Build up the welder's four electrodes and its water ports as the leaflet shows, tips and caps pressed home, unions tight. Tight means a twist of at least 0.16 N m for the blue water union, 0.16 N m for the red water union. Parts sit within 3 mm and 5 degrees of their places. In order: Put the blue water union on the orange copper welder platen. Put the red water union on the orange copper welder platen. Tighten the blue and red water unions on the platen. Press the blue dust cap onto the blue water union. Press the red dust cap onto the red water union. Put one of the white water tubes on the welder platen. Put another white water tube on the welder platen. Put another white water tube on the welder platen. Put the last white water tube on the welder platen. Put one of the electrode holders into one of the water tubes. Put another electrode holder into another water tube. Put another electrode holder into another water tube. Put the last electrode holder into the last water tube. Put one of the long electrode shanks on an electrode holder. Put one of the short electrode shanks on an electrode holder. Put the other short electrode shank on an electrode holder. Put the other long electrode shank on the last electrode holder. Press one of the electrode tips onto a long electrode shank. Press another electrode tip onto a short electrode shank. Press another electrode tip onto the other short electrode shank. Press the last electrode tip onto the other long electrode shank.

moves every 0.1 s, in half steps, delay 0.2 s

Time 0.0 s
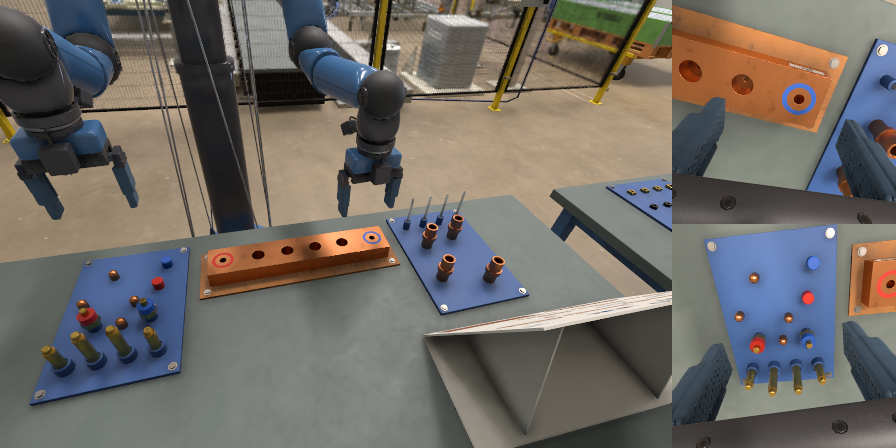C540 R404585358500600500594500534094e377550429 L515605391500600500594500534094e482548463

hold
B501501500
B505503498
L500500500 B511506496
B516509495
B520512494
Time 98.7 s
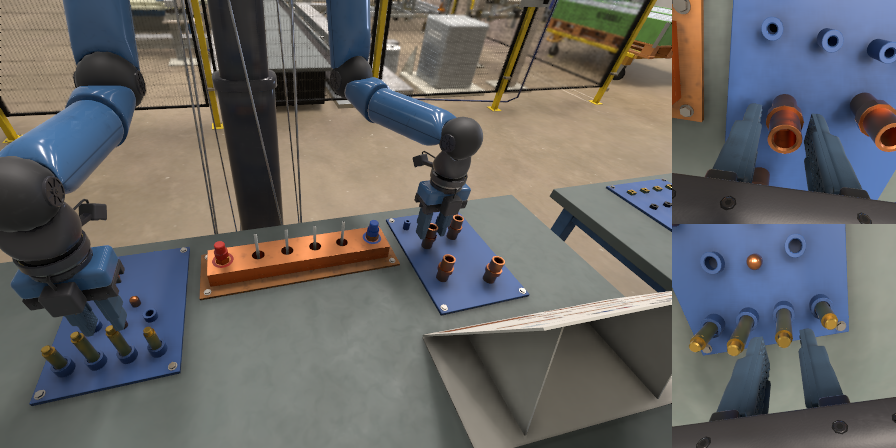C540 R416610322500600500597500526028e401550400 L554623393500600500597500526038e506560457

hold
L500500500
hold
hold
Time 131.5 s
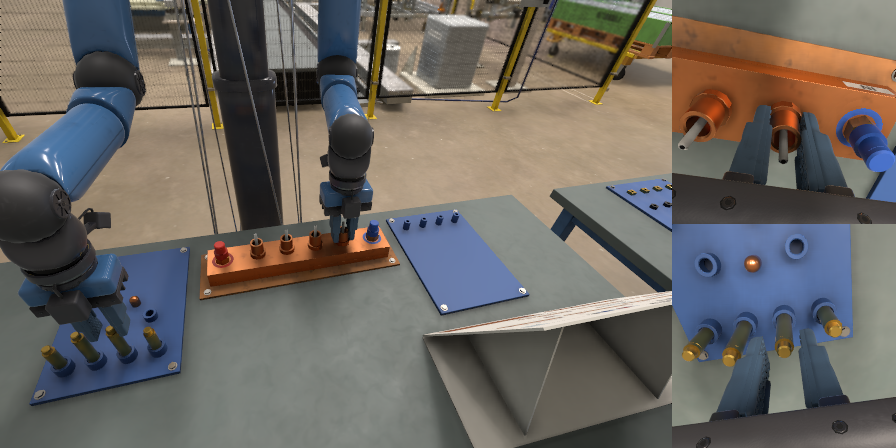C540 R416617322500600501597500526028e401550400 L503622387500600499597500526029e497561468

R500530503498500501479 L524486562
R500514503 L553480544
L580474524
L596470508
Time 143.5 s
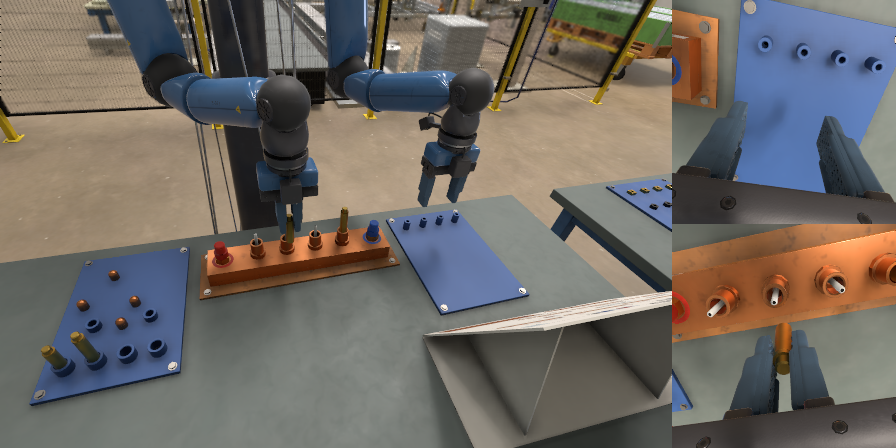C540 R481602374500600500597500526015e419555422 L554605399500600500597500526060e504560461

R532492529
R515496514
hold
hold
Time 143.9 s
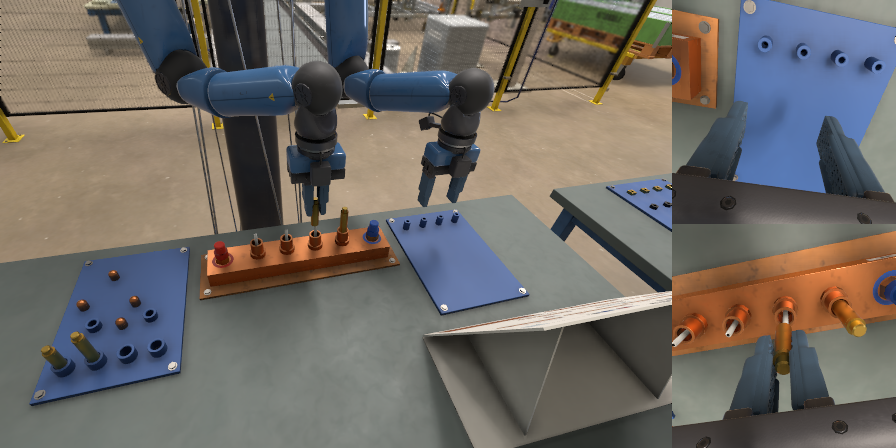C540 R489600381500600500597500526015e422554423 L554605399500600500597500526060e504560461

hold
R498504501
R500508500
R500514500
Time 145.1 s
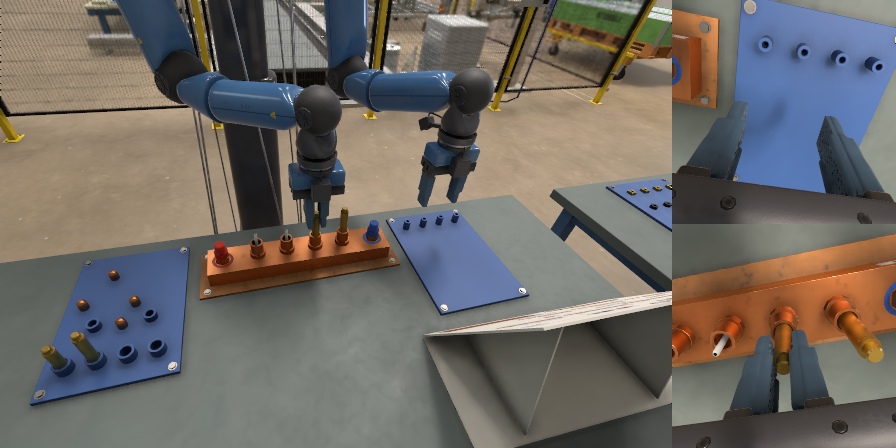C540 R489611381500600500597500526015e422554424 L554605399500600500597500526060e504560461

hold
hold
hold
R500500503500500500513
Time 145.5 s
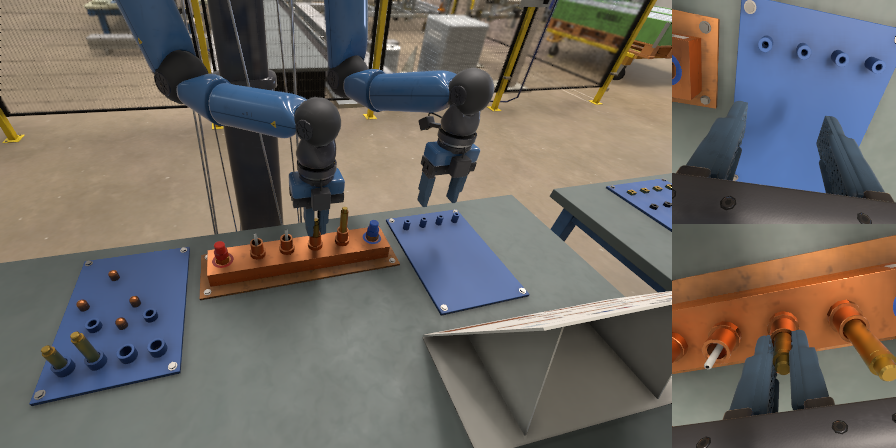C540 R489613381500600500597500526015e422554424 L554605399500600500597500526060e504560461

hold
hold
R500500500
hold
hold
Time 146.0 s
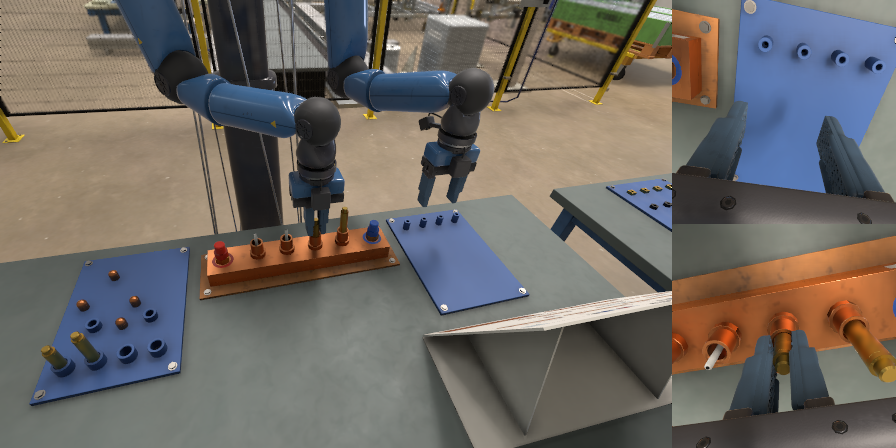C540 R489614382500600500597500526028e421555424 L554605399500600500597500526060e504560461

R500500497
R505500479
R507498461
R491496452
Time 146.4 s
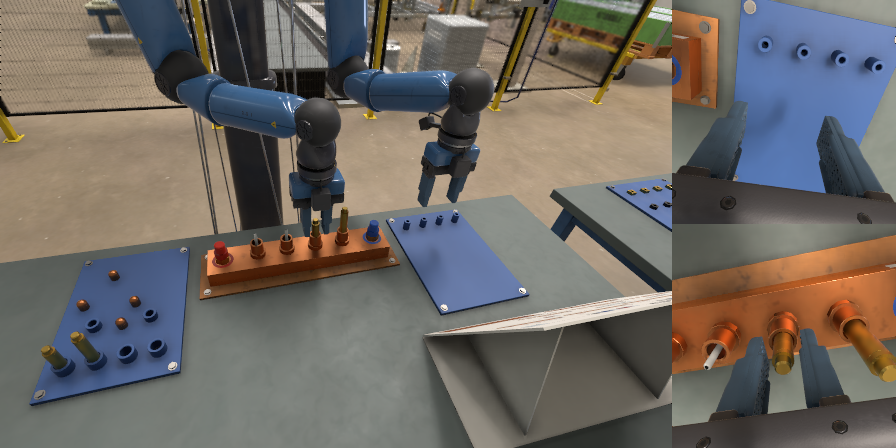C540 R490614380500600500597500526028e423554423 L554605399500600500597500526060e504560461

R467496450
R439492448
R416490446
R406490446
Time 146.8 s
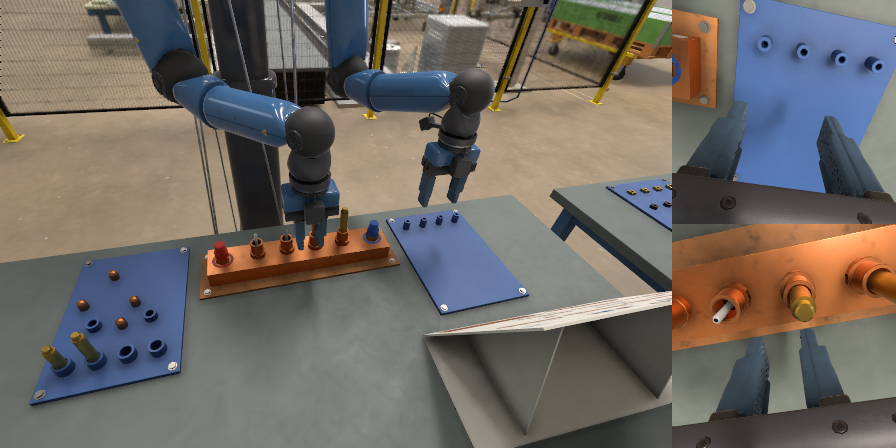C540 R483613368500600501597500526028e421553419 L554605399500600500597500526060e504560461

R406490446
R406492446
R408492445
R408490445
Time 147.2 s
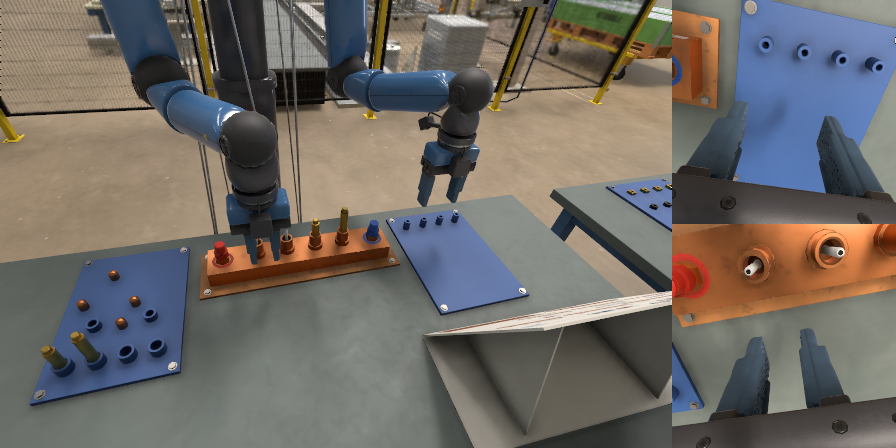C540 R462611356501600501597499526028e412556418 L554605399500600500597500526060e504560461

R408490445
R408490445
R407490443
R407490443
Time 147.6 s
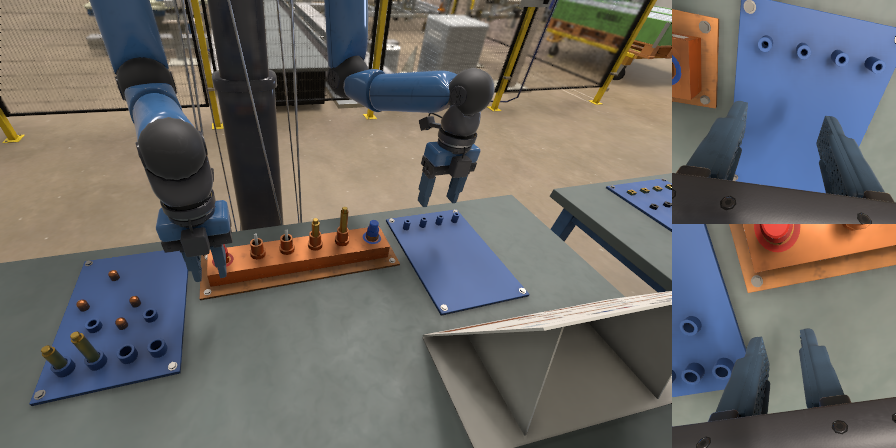C540 R441609344501600501597499526028e406556415 L554605399500600500597500526060e504560461

R408490445
R409490447
R408490445
R408494445
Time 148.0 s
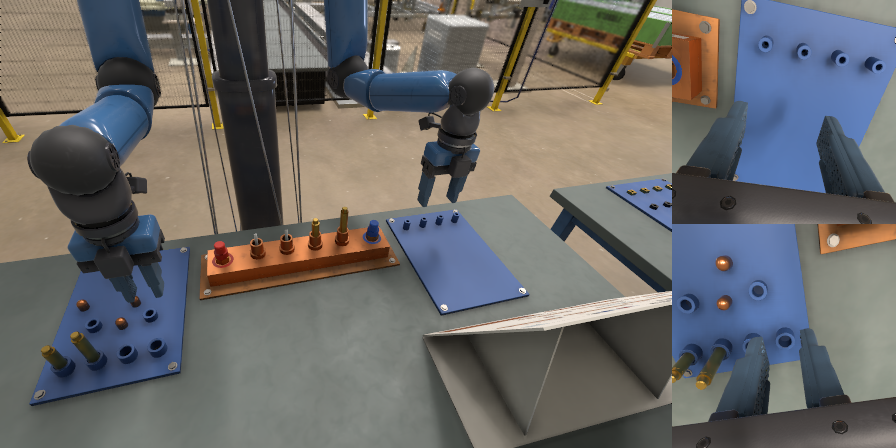C540 R420606331501600501597499526028e401554408 L554605399500600500597500526060e504560461

R408500445
R416518449
R429534457
R457540474
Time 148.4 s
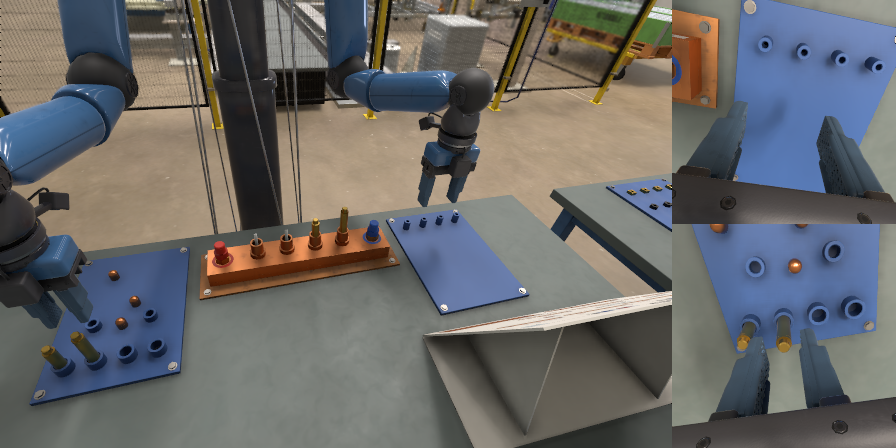C540 R400608319501600501597499526028e395550399 L554605399500600500597500526060e504560461

R483536490
R497520500
hold
R501500502
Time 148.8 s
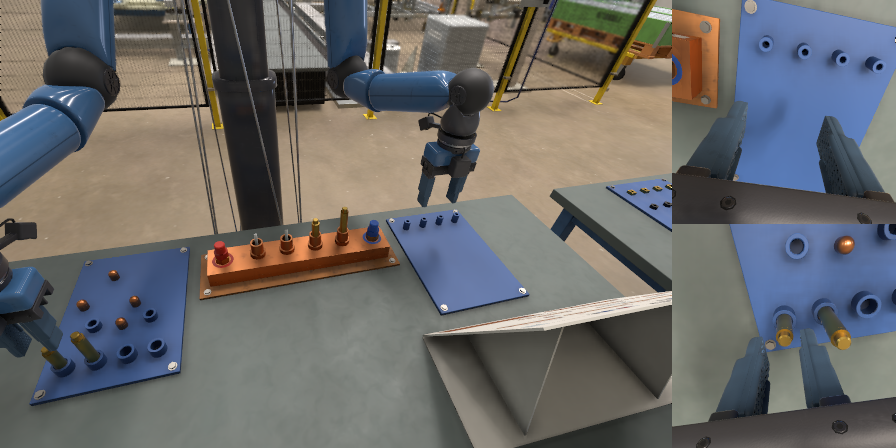C540 R394615316500600501597500526028e393548395 L554605399500600500597500526060e504560461

hold
R500504500
R500520500
R503538500
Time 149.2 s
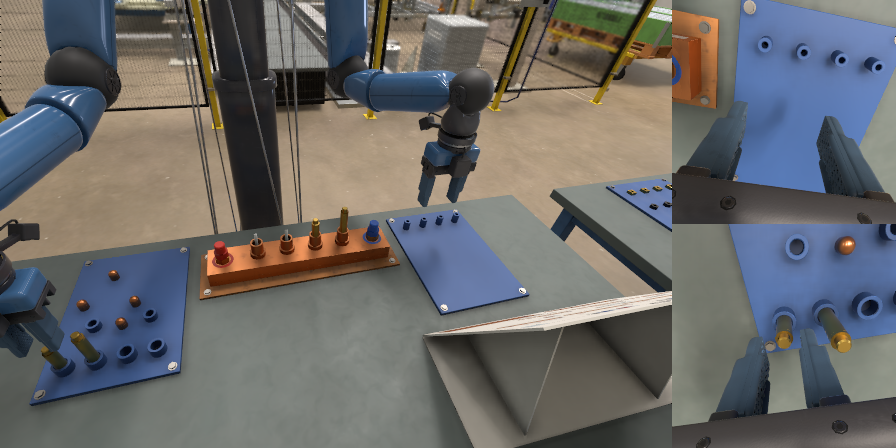C540 R394615316500600500597500526028e393548395 L554605399500600500597500526060e504560461

R503542500
R500534500
R500518500
hold
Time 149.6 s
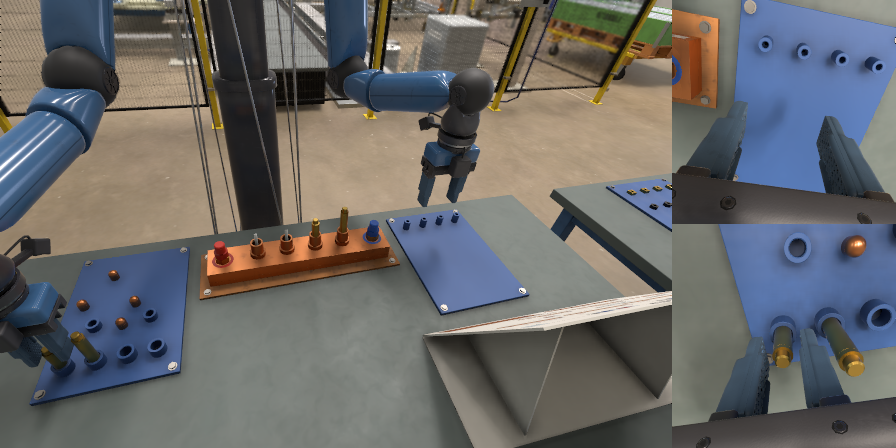C540 R394624316500600501597500526028e393547394 L554605399500600500597500526060e504560461

R498500501
R498500501500500500478
hold
hold
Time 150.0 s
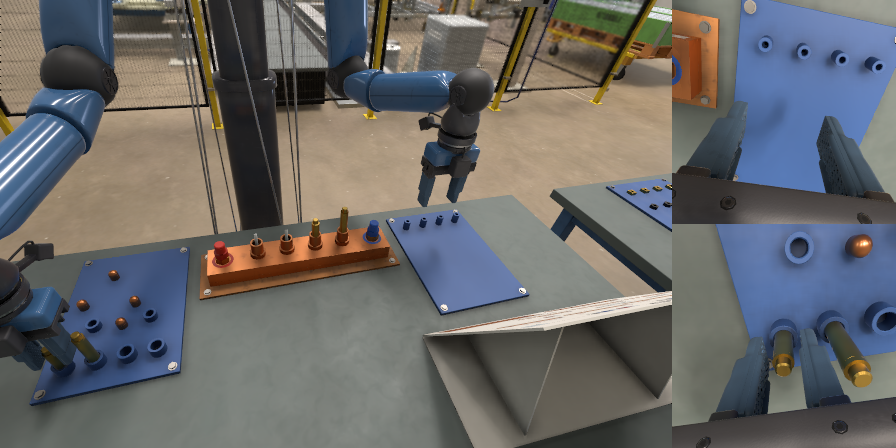C540 R394624316500600500597500526028e393547394 L554605399500600500597500526060e504560461

hold
hold
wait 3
R501478502
R502452503
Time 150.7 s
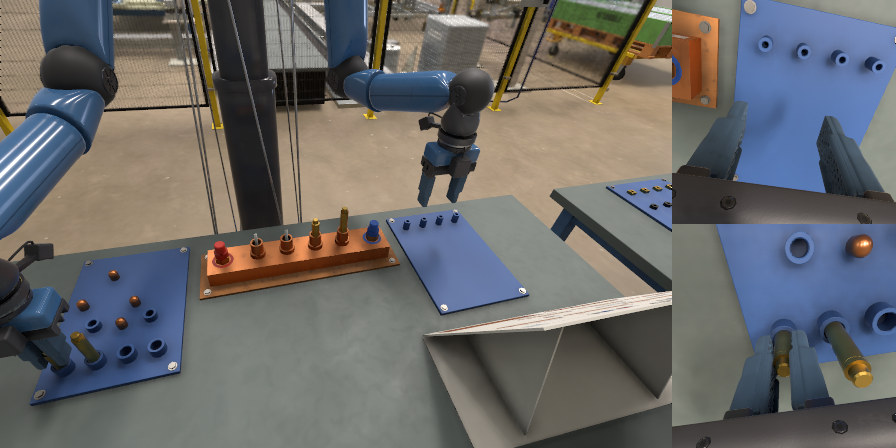C540 R394624316500600500597500526015e393547393 L554605399500600500597500526060e504560461

R506428513
R515416529500500500500
R529436553
R546466573
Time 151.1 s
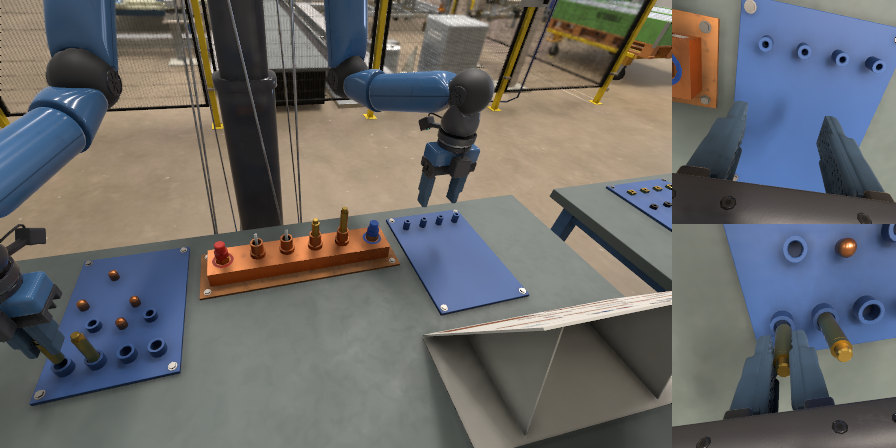C540 R395612318500600500597500526015e394550399 L554605399500600500597500526060e504560460

R564484577
R579492571
R587494569
R589494565
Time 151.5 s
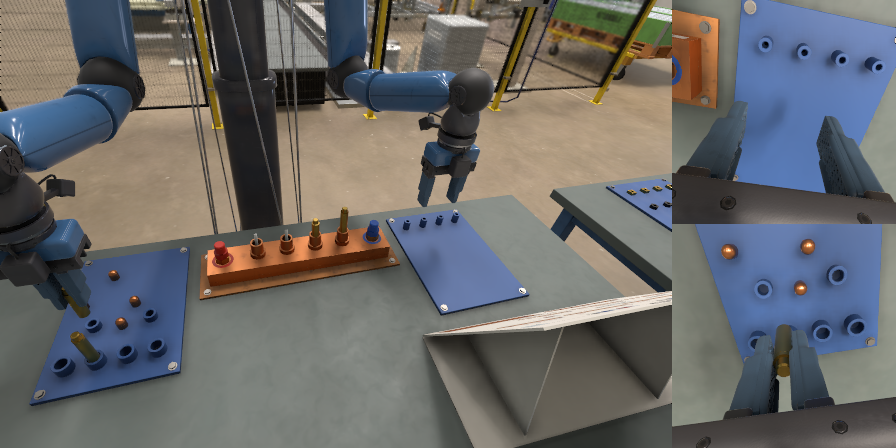C540 R407605333500600499597501526015e397556413 L554605399500600500597500526060e504560461

R590496562
R591494561
R592494562
R594494561
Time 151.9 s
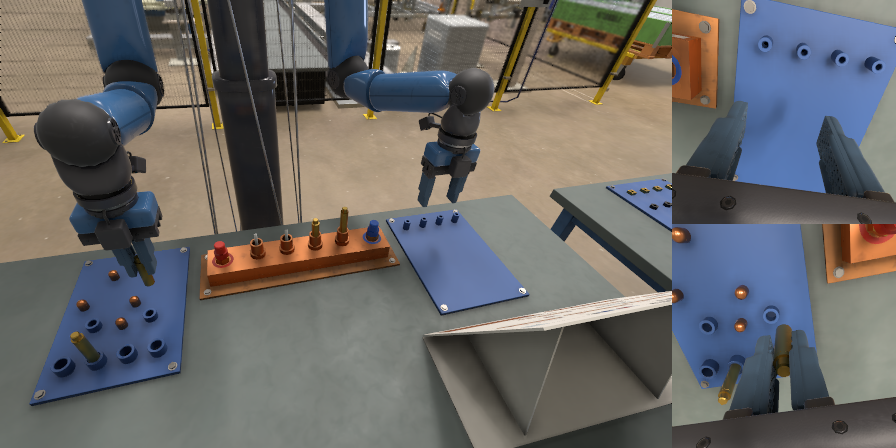C540 R426604347499600500597501526015e401558422 L554605399500600500597500526060e504560461

R593494560
R593494560
R593494560
R593494560
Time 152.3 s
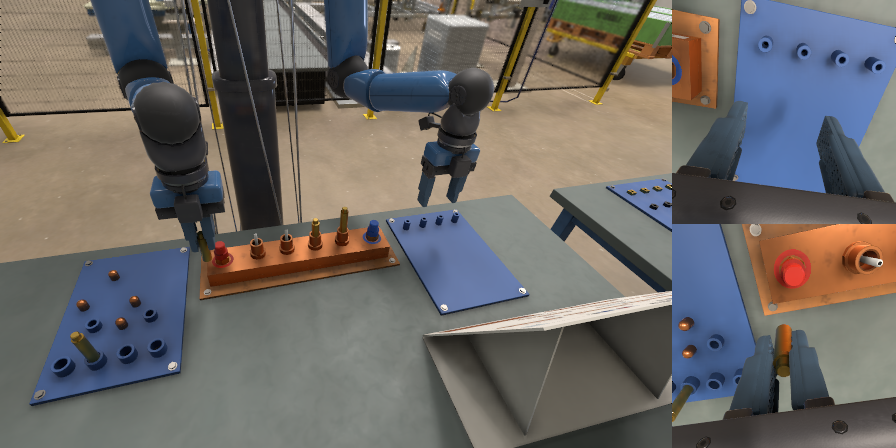C540 R447602360499600500597501526015e404559426 L554605399500600500597500526060e504560461

R592494558
R584494554
R565494540
R543496526
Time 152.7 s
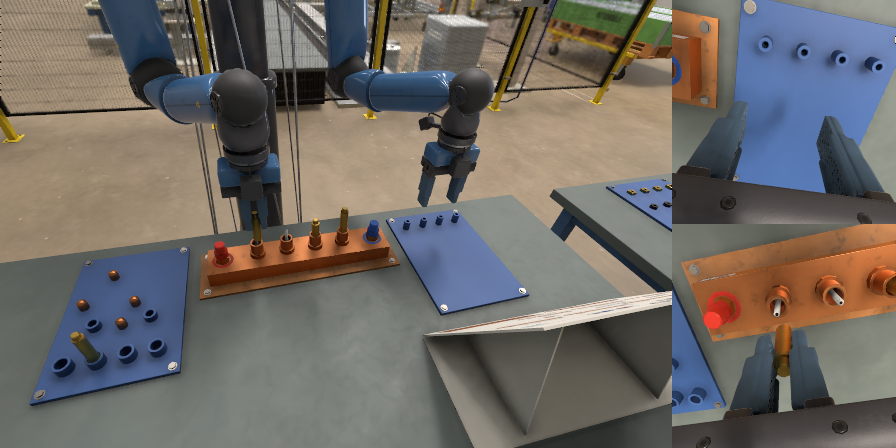C540 R467601373499600500597501526015e411558426 L554605399500600500597500526060e504560461

R521498512
R505500504
hold
hold
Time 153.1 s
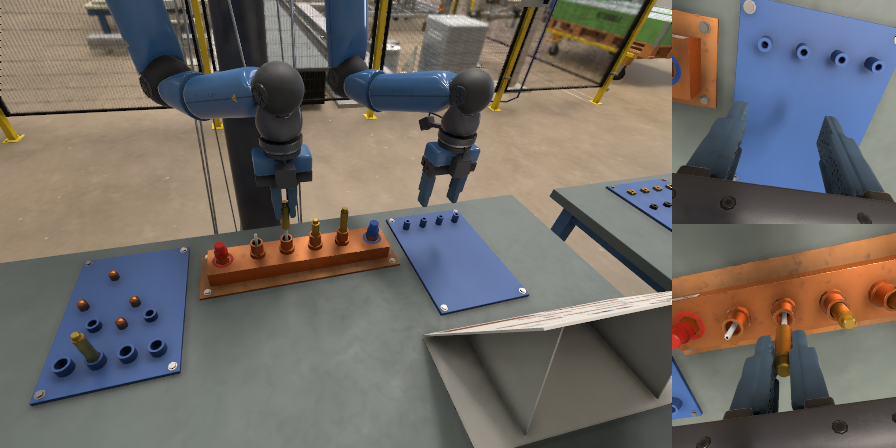C540 R475600378500600500597500526015e413557426 L554605399500600500597500526060e504560461

R500504500
R500508500
R498514501
R498520501
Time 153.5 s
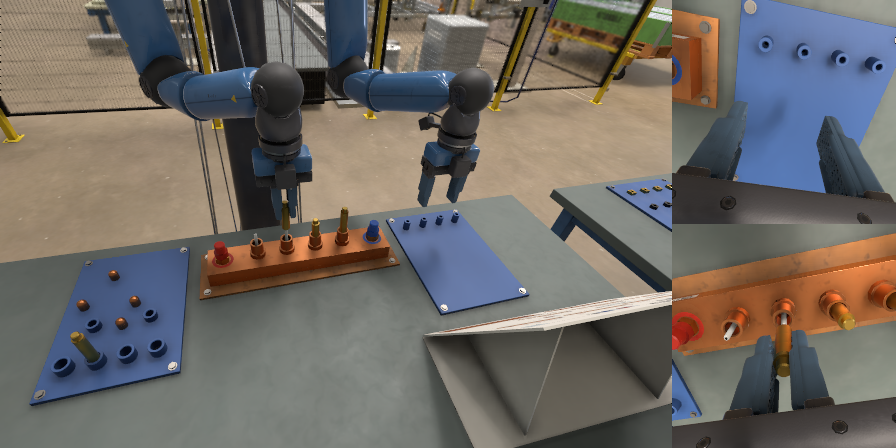C540 R475601378500600500597500526015e413557426 L554605399500600500597500526060e504560461

R500524500
R500524500
R501522502
R501520502
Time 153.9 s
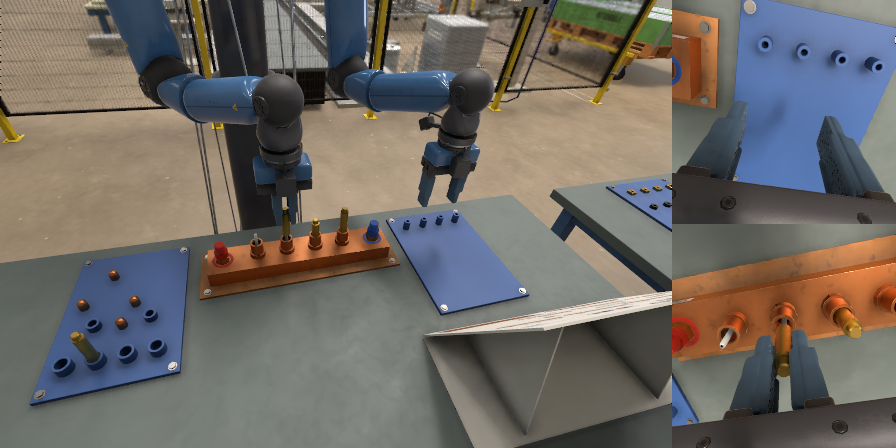C540 R475606378500600500597500526015e412558427 L554605399500600500597500526060e504560461

R500528500
R500534500
R500522500
hold
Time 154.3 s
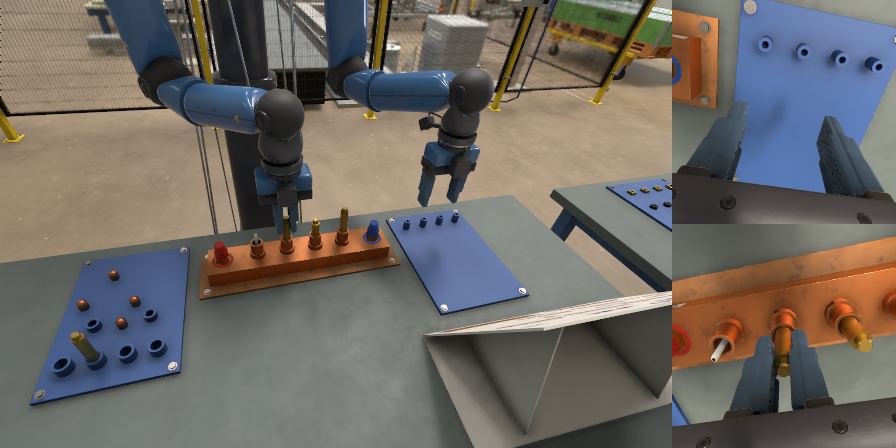C540 R475612378500600500597500526015e412558427 L554605399500600500597500526060e504560461

hold
R500502500500500500513
hold
hold
hold
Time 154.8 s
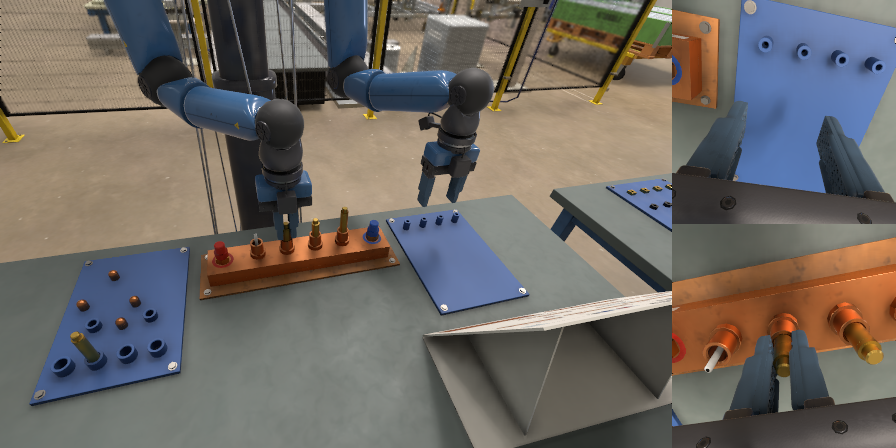C540 R475614378500600500597500526015e412558427 L554605399500600500597500526060e504560461

hold
hold
R501498492
R508498473
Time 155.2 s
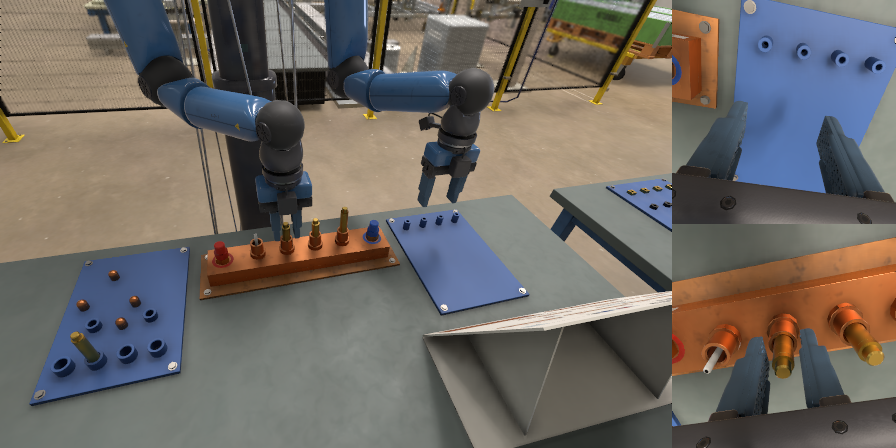C540 R475614378500600500597500526028e412558427 L554605399500600500597500526060e504560461

R502498457
R486498451
R461498447
R435496443
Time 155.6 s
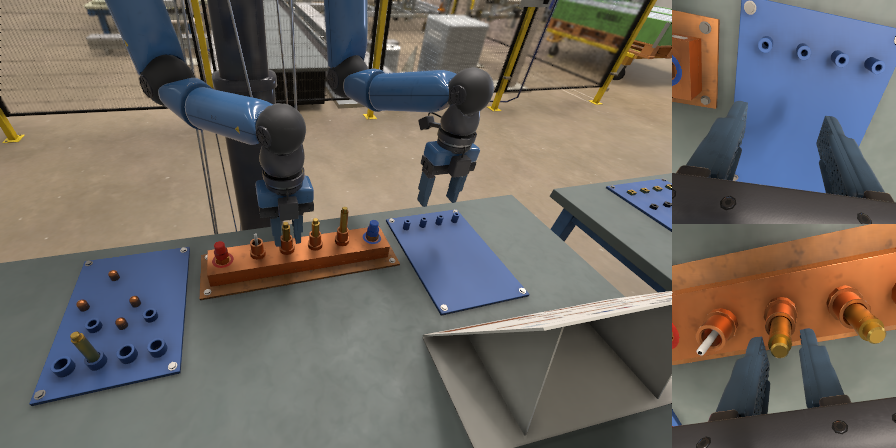C540 R475614371500600500597500526028e414556423 L554605399500600500597500526060e504560461

R420494441
R415494442
R415496442
R417494441
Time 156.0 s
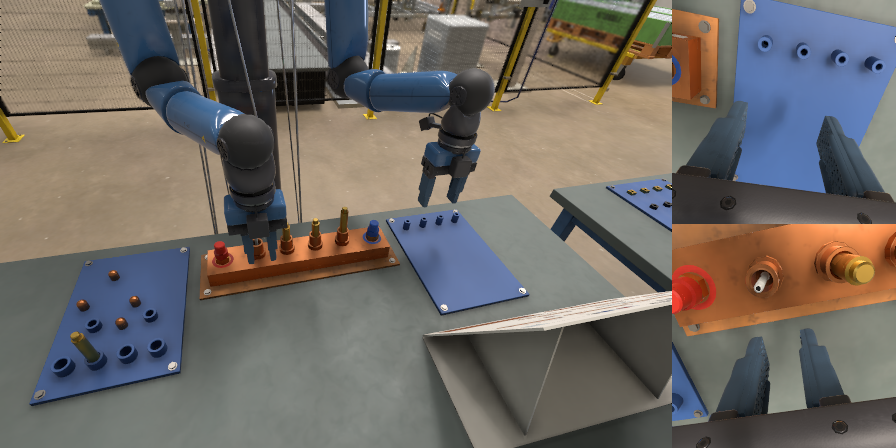C540 R460613358500600500597500526028e409557420 L554605399500600500597500526060e504560461

R419494440
R418494438
R416496439
R415496442
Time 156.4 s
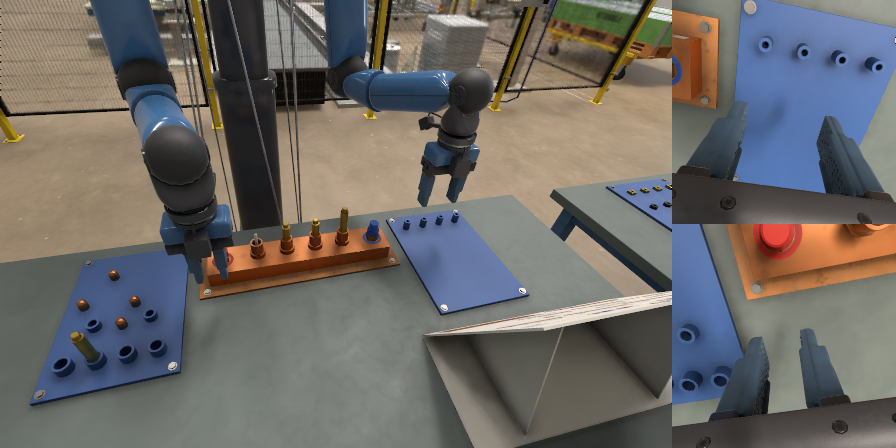C540 R442612345500600500597500526028e405556415 L554605399500600500597500526060e504560461

R417494441
R417494441
R420494441
R422494445
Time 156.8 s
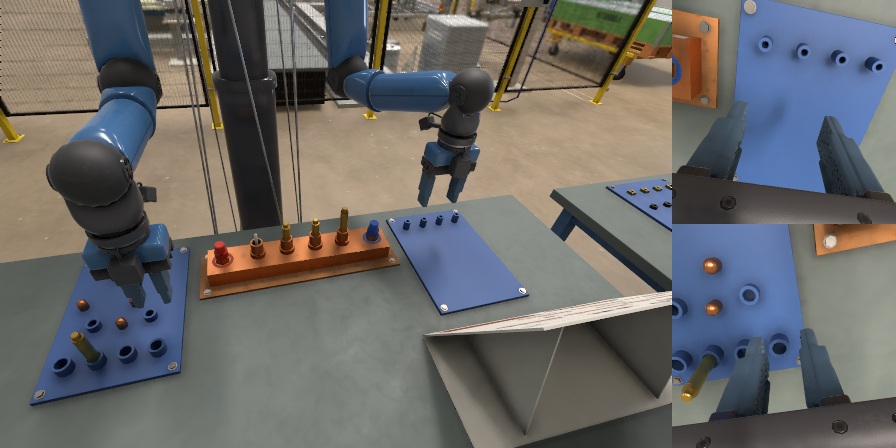C540 R423611331500600500597500526028e401554407 L554605399500600500597500526060e504560461

R436496454
R455496468
R474498484
R491498494
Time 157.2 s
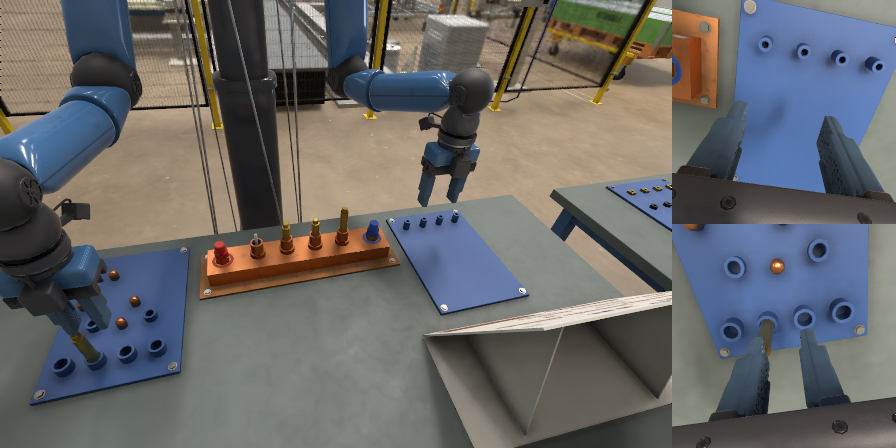C540 R407610320500600500597500526028e397550399 L554605399500600500597500526060e504560461

hold
hold
hold
R500516500
